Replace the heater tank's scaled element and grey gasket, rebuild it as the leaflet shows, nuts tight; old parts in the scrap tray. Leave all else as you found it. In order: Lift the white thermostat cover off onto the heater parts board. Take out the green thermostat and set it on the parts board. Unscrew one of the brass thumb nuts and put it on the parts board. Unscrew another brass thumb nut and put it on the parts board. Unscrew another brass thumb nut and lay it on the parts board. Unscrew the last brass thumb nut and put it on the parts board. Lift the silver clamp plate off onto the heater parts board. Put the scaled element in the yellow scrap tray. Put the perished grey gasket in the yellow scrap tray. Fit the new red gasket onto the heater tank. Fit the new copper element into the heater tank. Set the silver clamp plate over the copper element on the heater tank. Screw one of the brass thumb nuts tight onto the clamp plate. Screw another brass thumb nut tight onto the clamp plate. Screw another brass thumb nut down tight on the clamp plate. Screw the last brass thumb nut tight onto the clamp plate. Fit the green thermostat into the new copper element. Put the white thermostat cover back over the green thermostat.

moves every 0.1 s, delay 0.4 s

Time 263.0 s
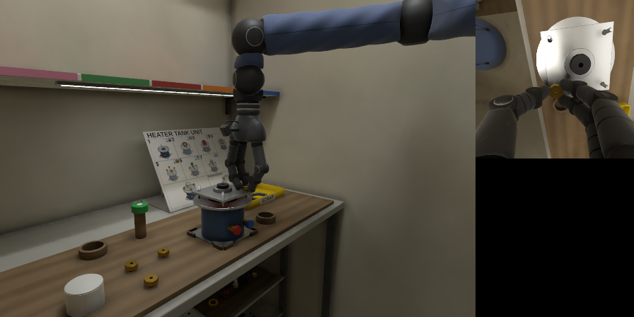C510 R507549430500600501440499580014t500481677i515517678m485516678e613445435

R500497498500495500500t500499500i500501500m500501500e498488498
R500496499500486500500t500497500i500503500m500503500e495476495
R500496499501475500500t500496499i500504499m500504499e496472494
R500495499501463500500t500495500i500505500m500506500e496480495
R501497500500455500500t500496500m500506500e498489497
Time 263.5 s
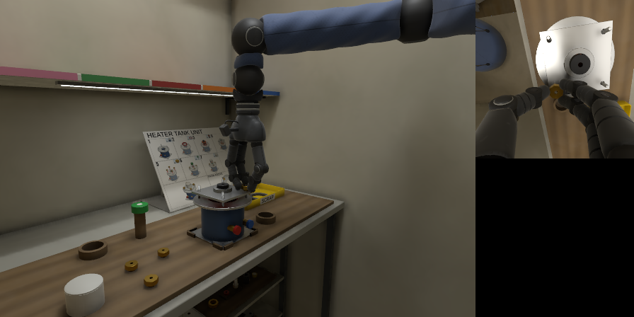C510 R507549430500600501440499580015t500480677i515517678m485517678e612443434

R501499501500452500500t500498500m500503500
R500499500500451500500e497491497
R500498499500451500500t500501500i500501500
R499497499500452500500e496488496
R500498499501453500500
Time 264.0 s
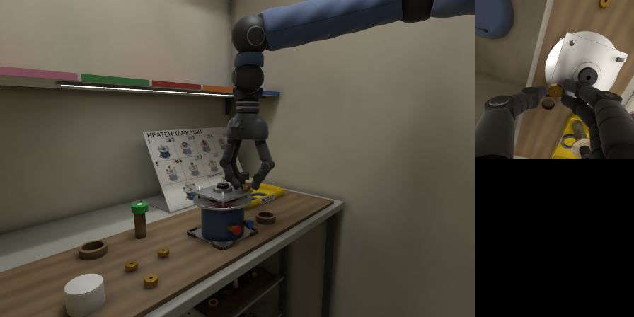C510 R507548430500600501408499538026t500474677i515522678m485523678e611431432

R499498499501455500500e497498499
R500499499500456500500
R500499499500455500500
R499499499500452500500e493490495
R499498498501451500500
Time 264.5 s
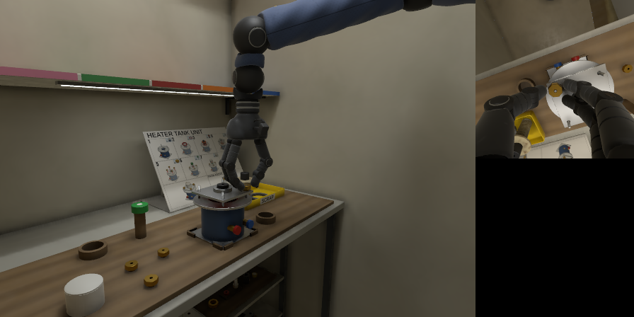C510 R507548431499600501413500451027t500475677i515524678m485524678e609424430

R499497498501450500500e492486493
R500498498500450500500
R499498498500450500500
R500499498500449500500e491486492
R500498498501450500500
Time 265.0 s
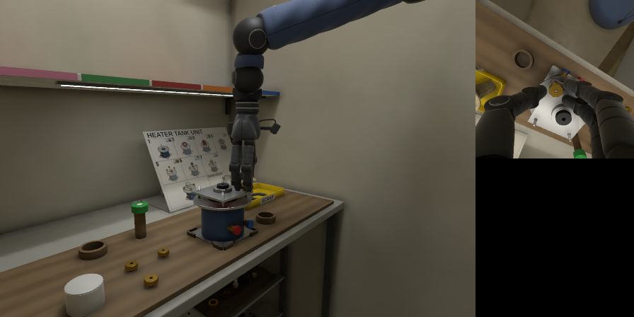C510 R507548431499600500482500402027t500475677i515524678m485524678e608420428

R499497498501450500500
R499499498500453500500
R500501498500458500500e500509504
R501502498500469500500e506522511
R501501499500484500500
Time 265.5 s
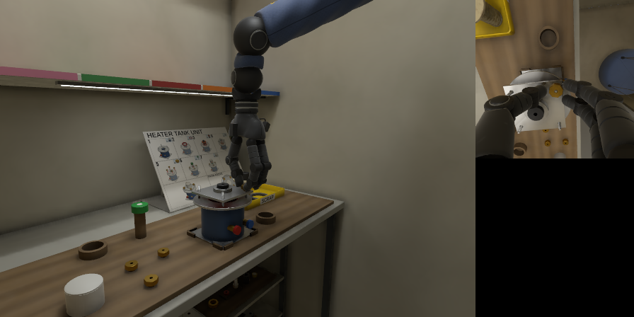C510 R506548431500600500569500428027t500475677i515524678m485524678e604411424

hold
hold
hold
hold
Rt500503500i500498500m500498500
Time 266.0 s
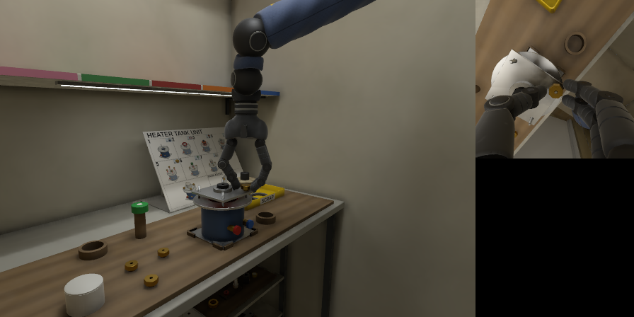C510 R506549431500600500599500485027t500475677i515524678m485524678e604413424

Rt500505500i500495500m500495500
Rt500505500
Rt500505500i500495500m500495500
Rt500501500i500495500m500495500
Ri500499500m500495500
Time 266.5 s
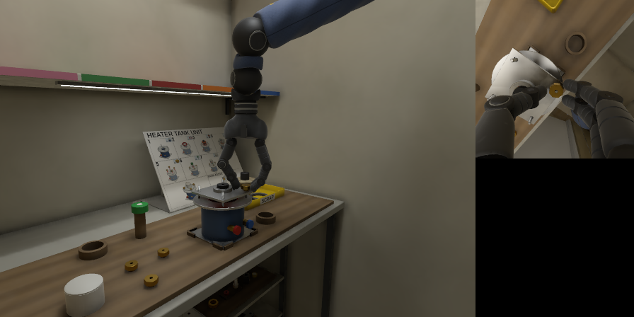C510 R506549430500600500599500485026t500475677i515524678m485524678e604413424

Rt500499500m500495500
Rt500509497i500493498m500495498
Rt500518493i500487495m500490496
Rt500521491i500484494m500487494
R500498498500501500500
R500498499500515501500t500519492e507522510
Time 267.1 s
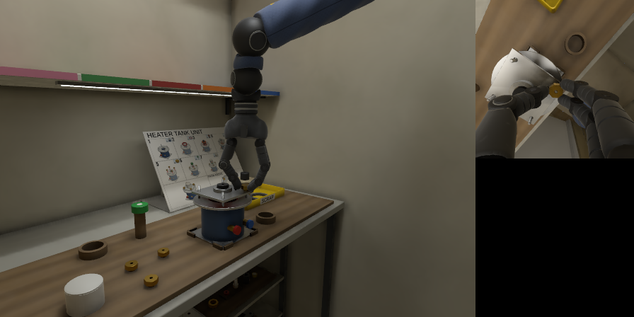C510 R506549430500600500599500485015t500480677i515518678m485516678e604413424

R500498499500532501500
R501498500500541501500t500521490i500482493m500485494
R501499499500544500500t500524489i500481492m500483493
R500499499500544500500t500526487i500479491m500481492
R500498499500543500500m500482492
R501498499500543500500e500508502
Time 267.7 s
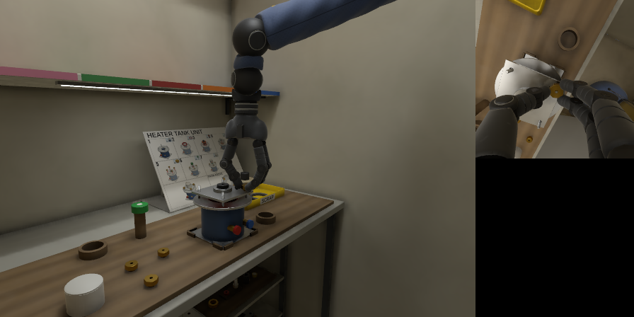C510 R506549431499600500590501455013t500481676i515517678m485515678e607419427

R501498499500543500500e499504501
R501498498500543500500
R501498498500543500500
R501498498500543500500e501513503
R501498498500543500500
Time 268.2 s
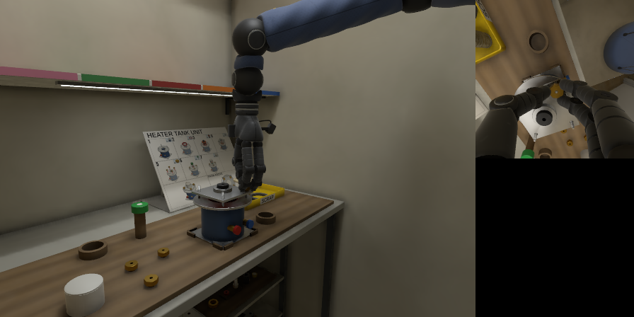C510 R507549431499600500528501404012t500482676i515517678m485515677e609426430

R500498498500542500500e500509502
R500498498500543500500e499504501
R500498497500544500500e497503500
R500498497500543500500e497496498
R500498497500543500500
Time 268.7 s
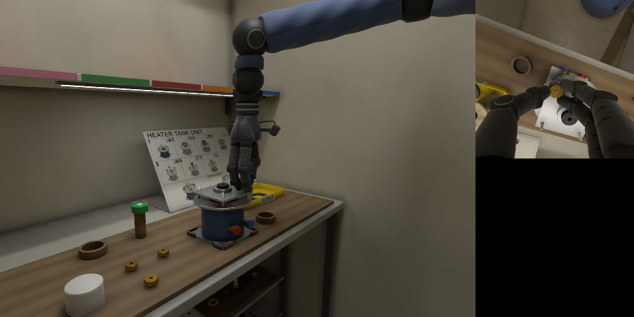C510 R507549431499600501449500414012t500482676i515517678m485515677e611431432

R500498497500543500500e499506501
R500498498500543500500e498497499
R499498497500543500500e496495498
R499498497500543500500
R499498498500542500500e502511503
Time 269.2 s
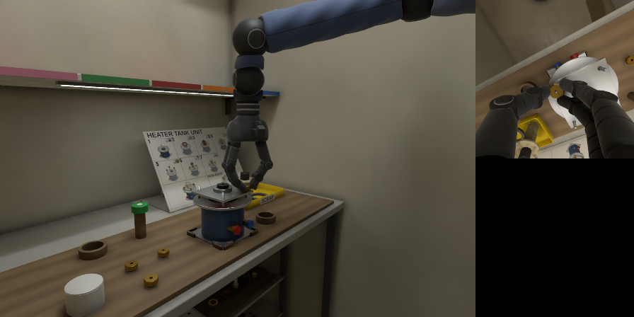C510 R508549431500600501402500478012t500482676i515517678m485515677e610431432

R499498498500543500500e497499499
R499498498500542500500e498498499
R499498498500529500500
hold
hold
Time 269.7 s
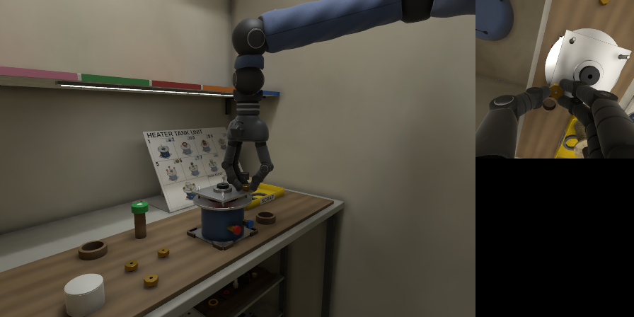C510 R508549430500600501417500556012t500482676i515517678m485515677e610431432

hold
Rt500516493i500487495m500489495
Rt500503499i500498499m500498499
Rt500499500i500501500m500501500
Rt500498500i500502500m500502500
Rt500497500i500503500m500503500
Rt500495500i500506500m500507500
Rt500492500i500508500m500510500
Rt500495500i500506500
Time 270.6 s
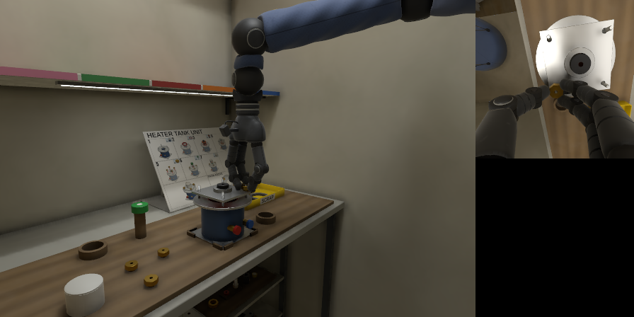C510 R507549430500600500440500580015t500480677i515518678m485516677e610431431

Rm500505501
hold
hold
Rm500499500
R500495498
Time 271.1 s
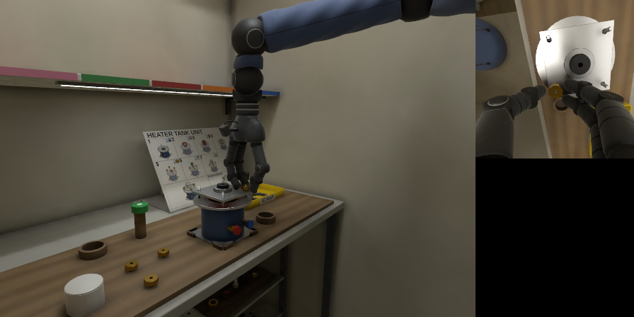C510 R507549430500600500440500580031t500472677i515525678m485525678e610431431

R500487498
R496480495500496500500e496488496
R485476487500484500500
R472478478501471500500
R461487471501462500500
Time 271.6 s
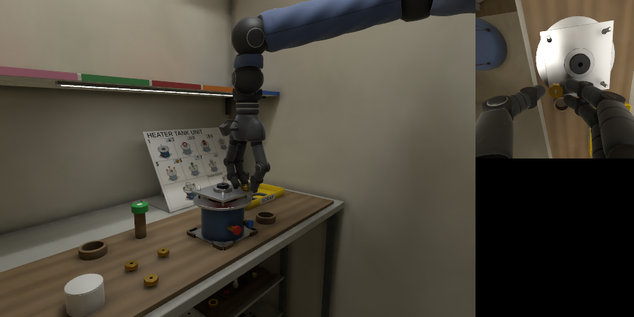C510 R507548430500600500440500580032t500472677i515526678m485527678e610431431

R456495468500457500500e454490480
R455499466500455500500e451490477
R455499466500455500500e452491475
R457499466500456500500e454493473
R456498465500455501500e454494471
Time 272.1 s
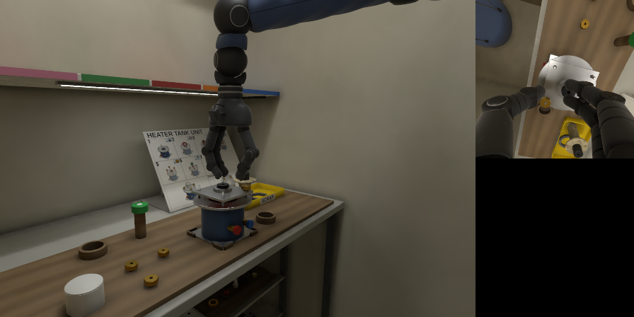C510 R494539421500600501410500544032t500472677i515526678m485527678e600423426

R455498465501455501500e455493468
R455499466501455501500e454493465
R456504466500454501500e455497464
R461514470500455501500e458504466
R469530476500455501500e462513471
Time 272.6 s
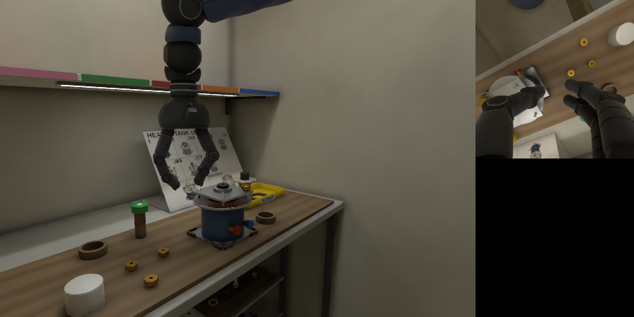C510 R469539403500600500408500462032t500472677i515526678m485527678e574417412

R478542483500456501500e470525482
R487547490500458501500e479534493
R494548494500461501500e484535497
R498540497501468501500e491533502
R500531498501477501500e496534507
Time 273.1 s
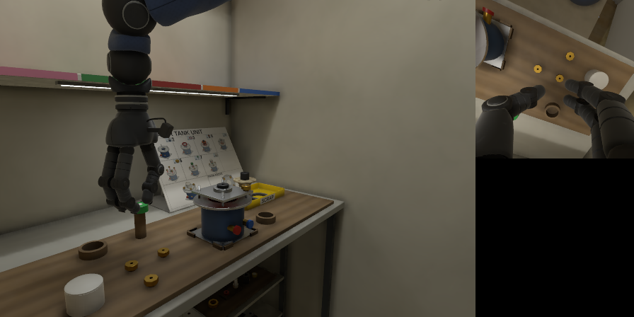C510 R448549388500600500468501405032t500472677i515527678m485527678e551416393

R501520499500490501500e499529508
R501511499e499521505
R500504499
R500500498
hold
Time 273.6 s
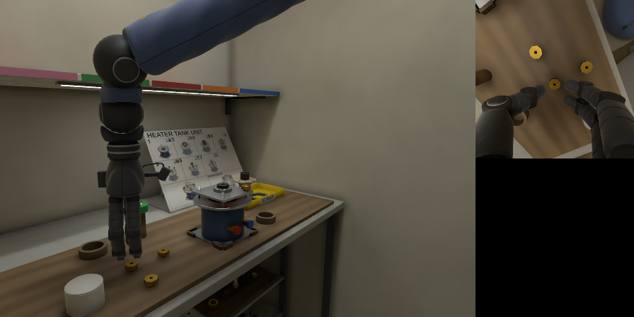C510 R445571386500600500526500404032t500472677i515527678m485527678e543432391

hold
R499505499500499500500
R499510500
R499512500
R500509500
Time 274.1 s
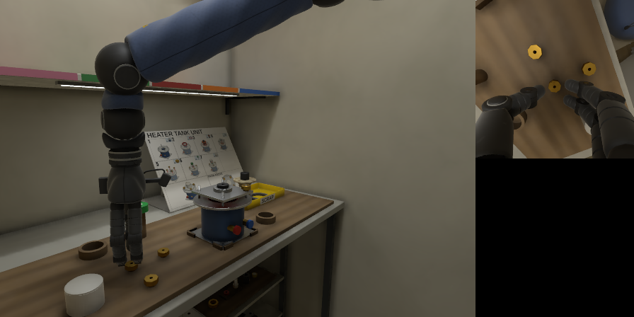C510 R445572386499600500526501404032t500472677i515527678m485527678e544436393

R501507499
R501505499e499511501
Re498510500
hold
hold
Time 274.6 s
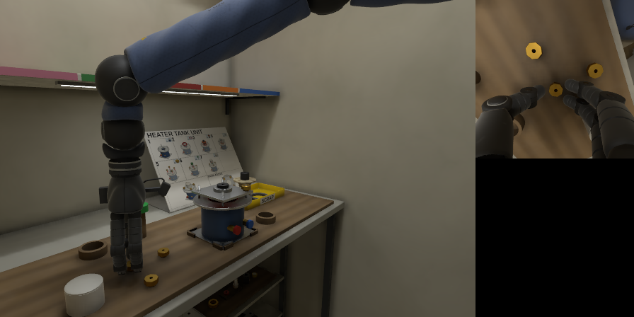C510 R445578387499600500527500404032t500472677i515526678m485527678e543439393

hold
Rt500505500i500495500m500495500
hold
Rt500505500m500495500
Rt500505500i500495500m500494500
Rt500505500i500495500m500495500
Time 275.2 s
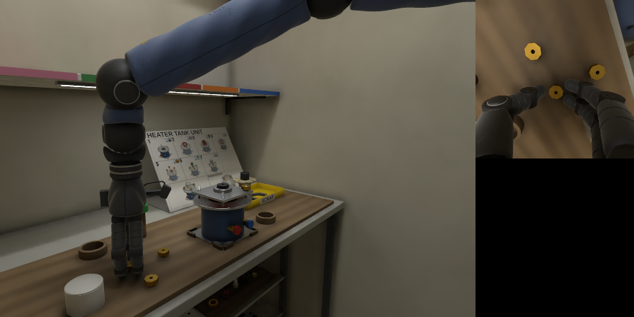C510 R445579387499600500527500404032t500472677i515526678m485526678e543441393

Rt500506500i500495500m500494500
Rt500506500i500495500m500494500
Rt500504498i500498499m500497499
Rt500511495i500492497m500492497
Rt500518492i500487495m500488494
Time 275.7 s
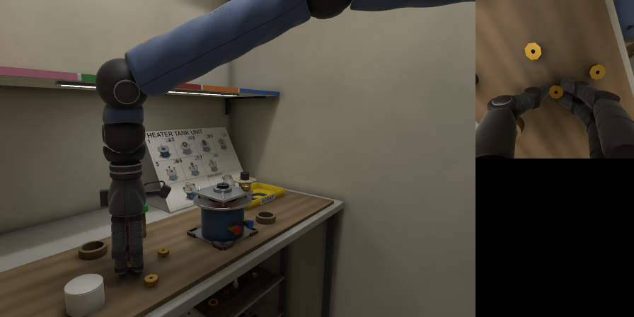C510 R445579387499600500527501404018t500478677i515519678m485519678e543441393

Rt500520491i500486494m500486494
Rt500519492i500485494m500486494
R500496498
R500493499
R500485499501493500500
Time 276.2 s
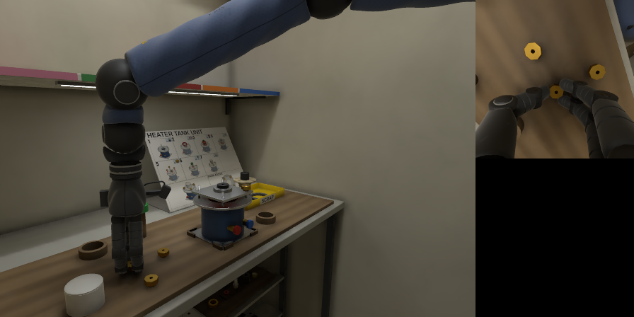C510 R445579387499600500527500404013t500481676i515517678m485516678e543441393

R501474499501480500500
R501465499500469500500e504483500
R502459500500463500500
R503458503500459500500
R504458504500459499500
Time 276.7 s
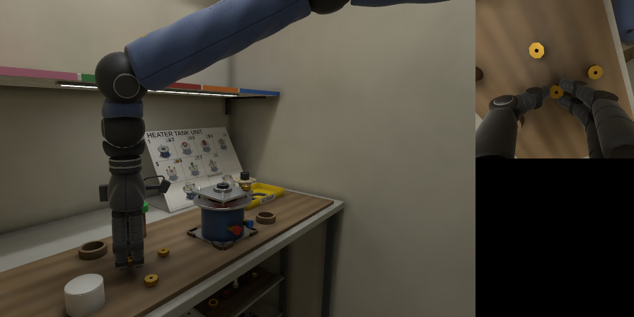C510 R445575387499600501535501406013t500482676i515517678m485516678e543439393

R506459506500458499500
R509459510500458500500
R513466516500459500500
R517472523500458499500e511468493
R521482527500459499500e511474495
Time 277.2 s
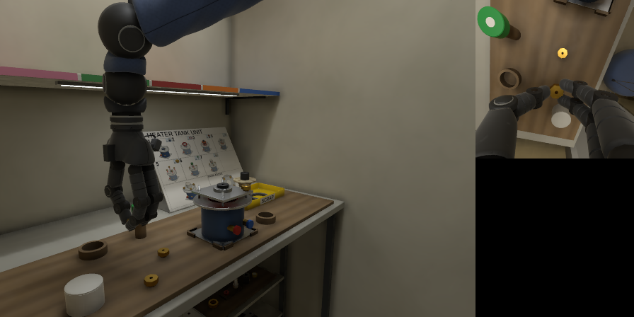C510 R446554389499600500589501454013t500482676i515517678m485516678e547421391

R523490531500458500500e512480499
R524497532500459500500e511486501
R523498532500460500500e511492505
R523498530500460500500e514500513
R523499530500460500500e516505518
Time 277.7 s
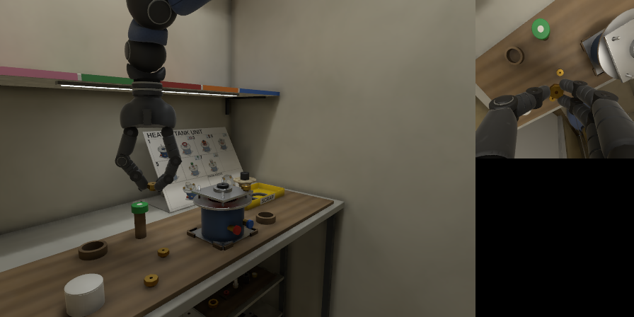C510 R455539400500600500595500530013t500482676i515517678m485516678e554401388

R523499531501461500500e517508520
R523500529501462500500e516510520
R520503524500468499500e513513518
R513508516500481499500e508518517
R507511509501492500500e504520515
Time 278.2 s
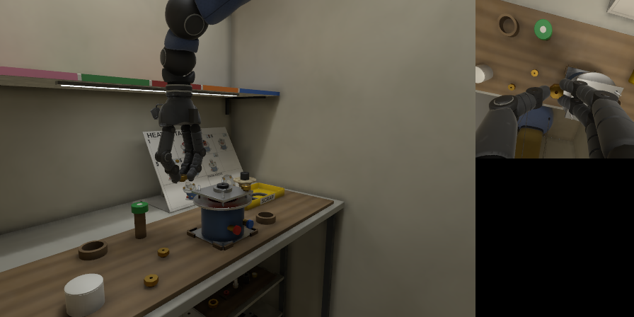C510 R468539418500600500548500588013t500482676i515517678m485516678e564396393

R502507503501498500500e501517511
R501503499e499514507
Re498508503
hold
hold
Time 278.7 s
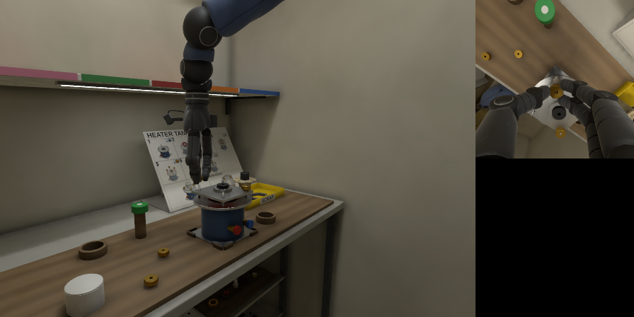C510 R476544429500600500510500600013t500482676i515517678m485516678e572401403

hold
hold
R500500499e498509503
R500501499500499500500e499513506
R501503498e500514507
R500503498500500500500e499514506
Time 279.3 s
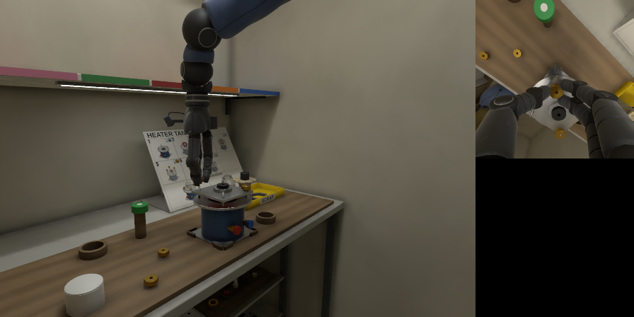C510 R476544429500600500510500599013t500482676i515517678m485516678e572403404

R500503499e499514506
R500503499e499514506
R501503498e499514506
R500503498e498514505
R500503499
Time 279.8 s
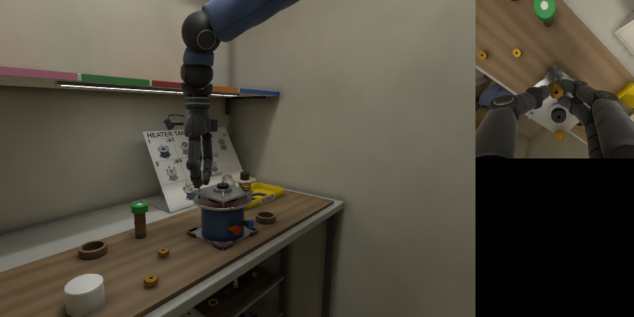C510 R476546429500600500509500600013t500482676i515517678m485516678e573407407

R500503498
hold
hold
R500500498500508500500
R499499499500529500500
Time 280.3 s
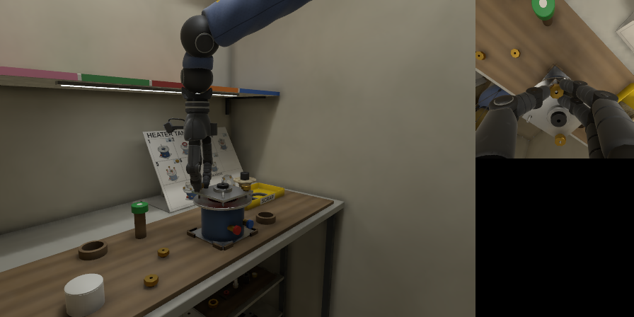C510 R476548429500600500509500600013t500482676i515517678m485516678e574412410

R499499499499547500500
R499499499499553500500
R499499499500553500500
R499499499500553500500
R500499499500552500500e502521508
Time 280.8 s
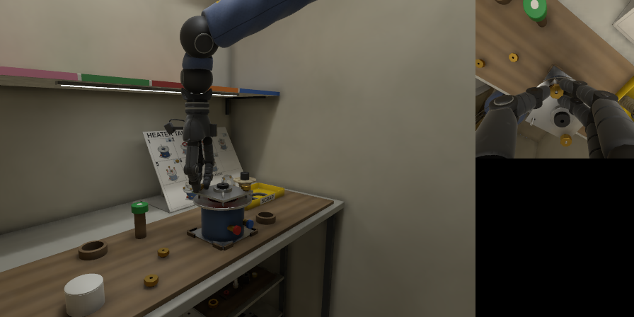C510 R476549429500600501528499596013t500481676i515517677m485516678e575414411

R500499499500552500500
R500499499500552500500
R500499499500552500500
R500499499500550500500e502518505
R501499498500550500500
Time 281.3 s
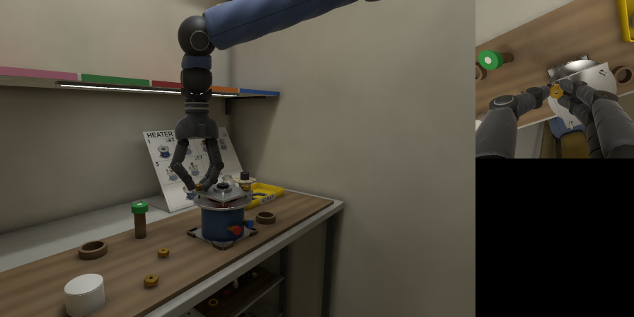C510 R475549429500600500596500530013t500481676i515517677m485516678e578425417

R501499498500549500500
R501499498500550500500
R501499498500550500500e500516503
R501499498500549500500
R501499498500549500500
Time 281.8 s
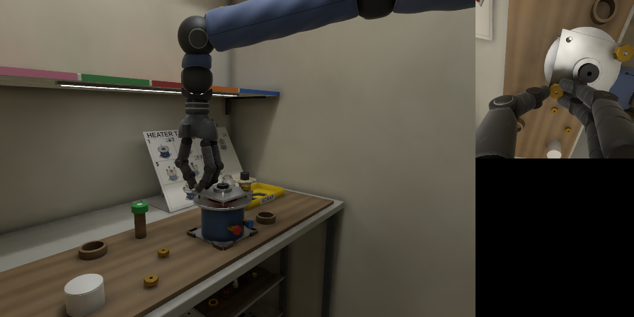C510 R475549430499600500579501439013t500481676i515517677m485515677e580434421

R501499497500549500500
R501499497500550500500e498515501
R501499497500550500500
R500499497500549500500
R500499497499548500500e498511500
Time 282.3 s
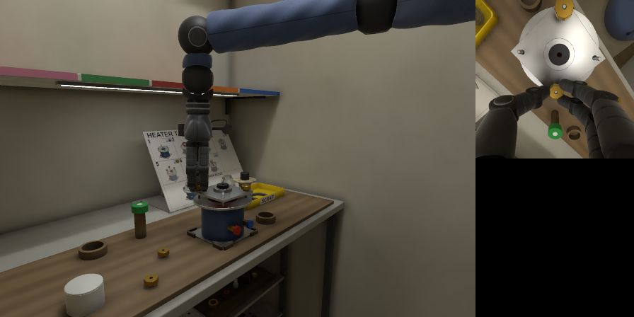C510 R476549430499600501498501400013t500481676i515516677m485515677e582442423

R500499497500547500500
R500499497500547500500e497506499
R500499496500547500500e498502499
R500499496500547500500e498502499
R499499497500547500500e495504498
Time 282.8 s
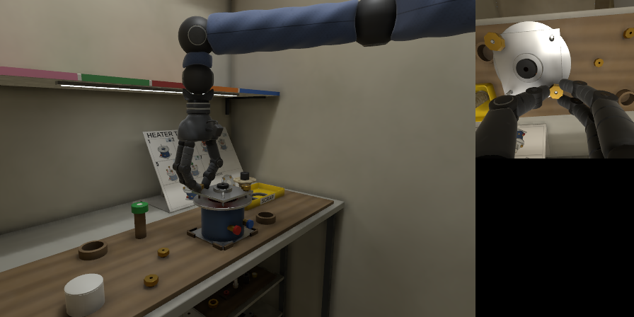C510 R476549430500600501418500443012t500481676i515516677m485515677e583448424

R499499497500547500500e496501498
R499499497500548500500e496501498
R499499497499548500500e498503499
R499499497499537500500
R499499498500518500500
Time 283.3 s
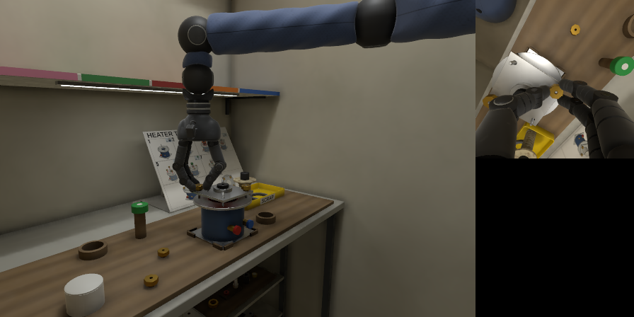C510 R476549429500600501404500527012t500481676i515516677m485515677e582449424

hold
hold
Rt500514495i500489496m500490496e497495498
R499498498500498500500t500505499i500496499m500496499e496490497
R500496498500490500500t500499500i500501500m500501500e499490498
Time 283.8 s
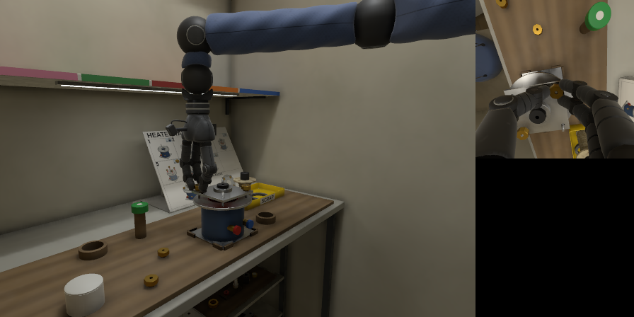C510 R476549429501600500444500583012t500481676i515516677m485515677e582449424

R500495498500479500500t500498500i500502500m500502500e500496499
R500496498500466500500t500497499i500503499m500503499e498495498
R500496499500456500500t500496499i500503499m500504499e496492497
R500496499501451500500t500496500i500505500m500506500e497490497
R500498499500451501500t500496500i500504501m500506500e497489497
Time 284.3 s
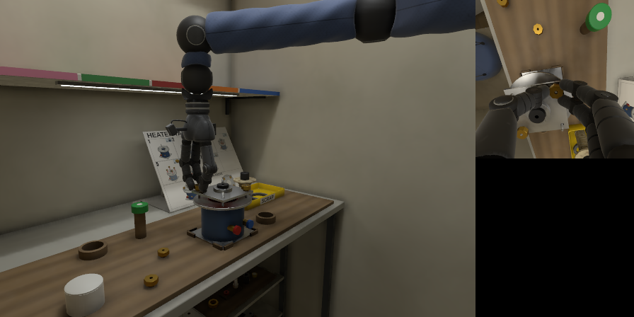C510 R476549429500600500440500580015t500480677i515517678m485516678e582445423

R501499500500450500500t500499501m500503501
R500498500500451500500
R500499499501451500500
R500498499501451500500e497489496
R500498499500452500500
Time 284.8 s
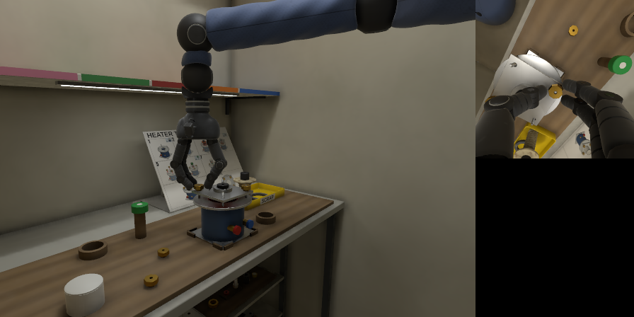C510 R476548429500600501401500512026t500475676i515523677m485523678e582440422

R499498499500451500500e494488494
R499498499500451500500
R499498499500450500500
R500498499500450500500e494487493
R499498499501449501500
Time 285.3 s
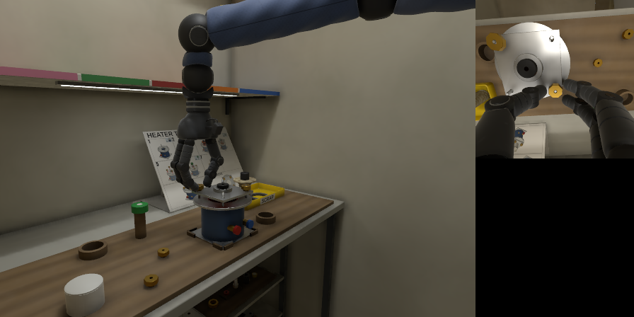C510 R476548430500600501430501429027t500475677i515524678m485524678e581433421

R499498498501449501500
R500498498500449500500e491485490
R500498498500449500500
R499498497501448500500
R500499497501448500500e490486488
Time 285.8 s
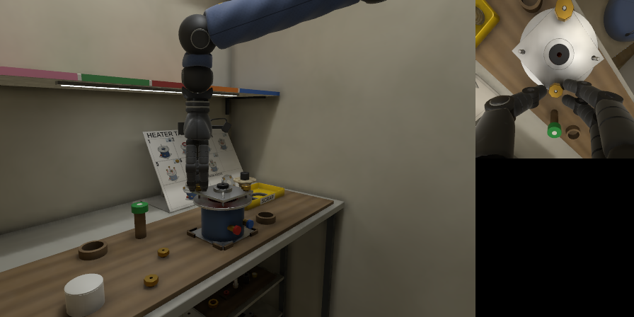C510 R476548430499600501517501401027t500475677i515524678m485524678e579424417

R500498498500447500500
R500498498500447500500e489484485
R501498498500447500500
R501498497500448500500
R501498498500451501500
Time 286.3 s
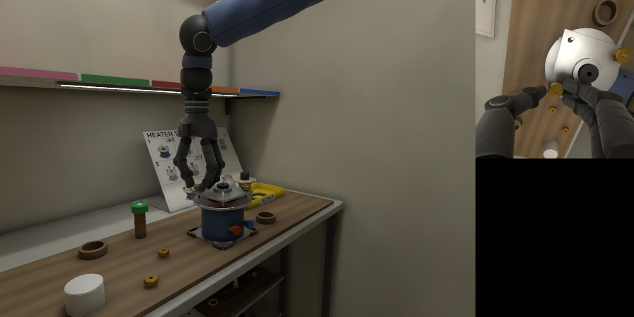C510 R475548429500600500591501459027t500475677i515524678m485524678e575414411

R501498498500453501500e492491490
R501498499500454500500e495499496
R501499498500454500500e496505500
R501501498500458500500e500511506
R501501498501464500500e502515510
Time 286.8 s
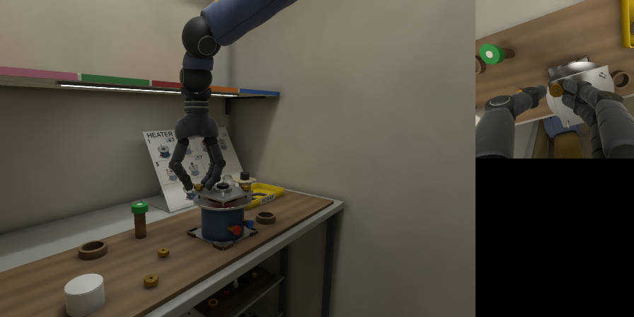C510 R475548429500600500584500554027t500475677i515524678m485524678e570404403

R501500499501478500500
R501500499
hold
hold
Rt500505500i500497500m500496500
